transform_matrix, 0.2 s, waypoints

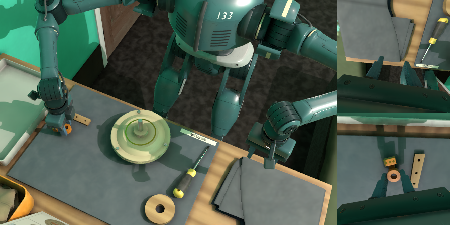R 486 -310 42, -1 0 -100, -97 -26 1, 31. L 401 303 187, 1 0 -100, -10 -99 0, 50. Base. Camera 938 228 1104, -51 -20 -83, -42 91 4
right matrix: 0.261 -0.965 -0.011 0.486 -0.965 -0.261 0.000 -0.310 -0.003 0.010 -1.000 0.042; gripper: 0.031
left matrix: 0.995 -0.102 0.010 0.401 -0.102 -0.995 0.000 0.303 0.010 -0.001 -1.000 0.187; gripper: 0.050
base: 0.000 0.000 0.000

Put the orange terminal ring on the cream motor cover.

right matrix: 0.327 -0.945 -0.011 0.483 -0.945 -0.327 -0.001 -0.299 -0.003 0.010 -1.000 0.070; gripper: 0.025
